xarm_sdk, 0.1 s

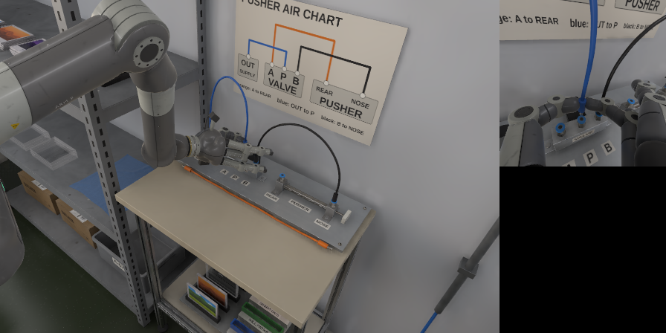R 784 126 111, 96 -13 -25, -14 -99 -1, 6, tips 0 -17 156, 30 94 177, 0 13 159, -30 95 177. Camera 207 -579 752, 50 60 -63, 79 -61 5
arm.set_servo_cartesian([783.8, 126.4, 111.3, -178.1, -75.7, -9.9])
arm.set_gripper_position(33)
arm.move_thumb(0.0, -16.7, 155.7)
arm.move_index(30.3, 94.3, 176.8)
arm.move_middle(0.0, 12.5, 159.4)
arm.move_ring(-30.3, 94.8, 176.5)

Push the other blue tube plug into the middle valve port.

arm.set_servo_cartesian([785.2, 126.1, 109.0, -178.3, -75.6, -9.6])
arm.set_gripper_position(0)
arm.move_thumb(0.0, -3.8, 149.4)
arm.move_middle(0.0, -10.4, 144.3)
arm.move_ring(-30.3, 94.8, 176.6)
